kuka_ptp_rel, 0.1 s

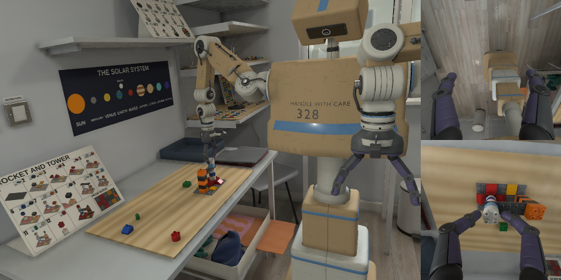R joints 29 136 -120 129 -6 0 67, -71 -538 137, 0 0 -100, 100 3 0, 35, tips 0 -26 146, 0 26 146. L joints 114 10 -101 91 -83 23 -100, 391 120 280, 0 0 -100, 0 -100 0, 126, tips 0 75 146, 0 -74 147. Torso joints 545. Base. Camera 1032 101 591, -84 -48 -27, -47 88 -10

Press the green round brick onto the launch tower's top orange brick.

R: GRIP(37.8)
